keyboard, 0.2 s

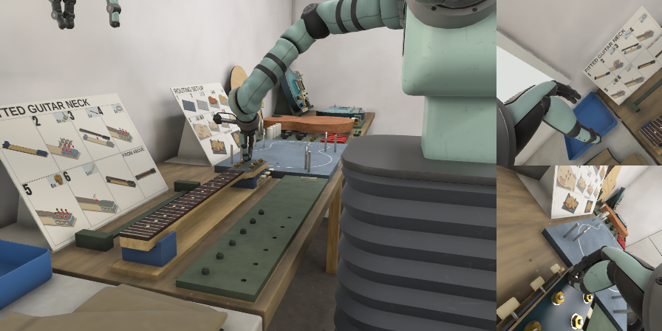R -5 271 1209, 0 100 0, 17 0 99, 0, tips 13 32 104, 20 45 105, 5 44 104. L -227 -61 631, 0 100 0, 94 0 -34, 70, tips 12 2 105, 18 -80 105, 3 -81 105. Base. Camera 329, 0 24 97, 100 0 0

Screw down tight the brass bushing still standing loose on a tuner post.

R> thumb 0 -2 0 middle 0 2 0
